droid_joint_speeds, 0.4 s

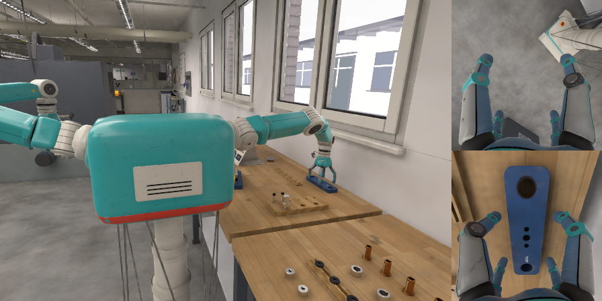R joints 31 99 -79 51 -47 61 -94, 230 -805 36, 0 0 -100, -71 -70 0, 105, tips 0 -59 123, 60 0 124, 0 60 123, -60 0 123. L joints 67 109 -45 129 -62 95 -48, 290 402 278, 0 0 -100, 0 -100 0, 126, tips 0 73 123, 73 0 123, 0 -73 123, -73 0 123. Torso joints 499. Base. Camera -841 56 529, 92 -29 -26, -30 -96 1

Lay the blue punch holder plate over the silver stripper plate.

[-0.04, -0.10, 0.00, -0.08, 0.02, -0.05, -0.03, 0.16, 0.000, 0.000, 0.000, 0.000, 0.000, 0.000, 0.000, 0.000, 0.000, 0.000, 0.000, 0.000, 0.00, 0.00, 0.00, 0.00, 0.00, 0.00, 0.00, 0.00, 0.000, 0.000, 0.000, 0.000, 0.000, 0.000, 0.000, 0.000, 0.000, 0.000, 0.000, 0.000, 0.000, 0.000, 0.000, 0.000]
